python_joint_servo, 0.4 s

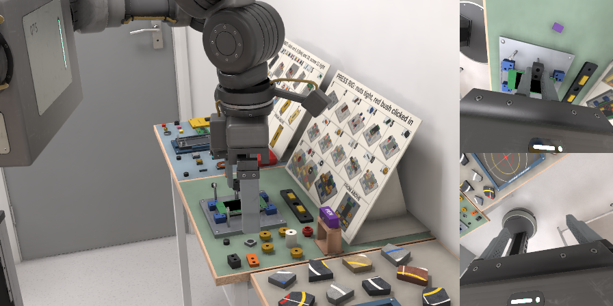R joints -38 141 31 110 -58 29 148, 488 -385 343, 0 0 -100, 0 -100 0, 110. L joints 84 35 -112 110 -67 -12 89, 449 249 68, -1 0 -100, 96 27 0, 19. Torso joints 825. Base. Camera 495 -1078 699, -4 92 -39, 100 2 -5
right.servo_j([-0.668, 2.458, 0.541, 1.912, -1.014, 0.502, 2.587])
right.gripper.move(0.110)
left.servo_j([1.473, 0.615, -1.962, 1.914, -1.173, -0.218, 1.545])
left.gripper.move(0.019)
torso.move(0.825)
base.move(0.000, 0.000, 0.000)

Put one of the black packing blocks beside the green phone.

right.servo_j([-0.670, 2.459, 0.540, 1.908, -1.013, 0.503, 2.585])
left.servo_j([1.449, 0.607, -1.966, 1.884, -1.156, -0.231, 1.522])
left.gripper.move(0.000)
